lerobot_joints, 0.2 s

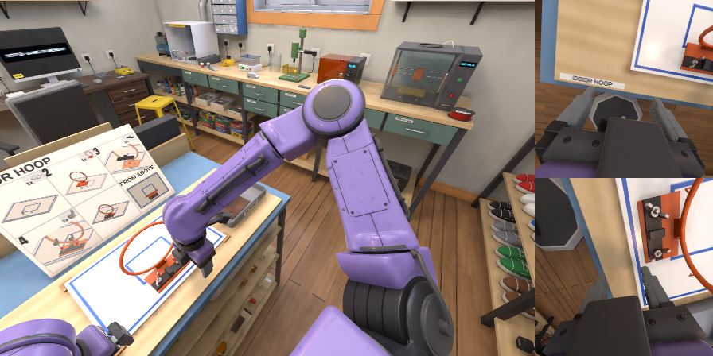R joints 133 29 40 118 -54 -59 -17, 447 -129 66, 11 3 -99, 98 17 11, 58. L joints 158 18 42 138 -52 -51 112, 364 102 126, 29 6 -96, 21 -98 0, 94. Torso joints 680. Base. Camera 111 -59 606, 55 -53 -64, -70 -72 0
{"right_j1.pos": 133.3, "right_j2.pos": 29.5, "right_j3.pos": 39.8, "right_j4.pos": 118.4, "right_j5.pos": -53.9, "right_j6.pos": -58.7, "right_j7.pos": -17.2, "right_grip.pos": 61, "left_j1.pos": 158.2, "left_j2.pos": 17.6, "left_j3.pos": 41.9, "left_j4.pos": 137.7, "left_j5.pos": -51.8, "left_j6.pos": -51.5, "left_j7.pos": 111.9, "left_grip.pos": 100, "t1.pos": 679.7, "forward.pos": 0.0, "left.pos": 0.0, "turn_left.pos": 0.0}

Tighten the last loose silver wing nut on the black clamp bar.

{"right_j1.pos": 134.7, "right_j2.pos": 28.5, "right_j3.pos": 38.4, "right_j4.pos": 117.5, "right_j5.pos": -52.5, "right_j6.pos": -55.5, "right_j7.pos": -7.1, "right_grip.pos": 25, "left_j1.pos": 158.2, "left_j2.pos": 17.7, "left_j3.pos": 41.9, "left_j4.pos": 137.6, "left_j5.pos": -51.6, "left_j6.pos": -51.6, "left_j7.pos": 111.8, "left_grip.pos": 100, "t1.pos": 678.9, "forward.pos": 0.0, "left.pos": 0.0, "turn_left.pos": 0.0}
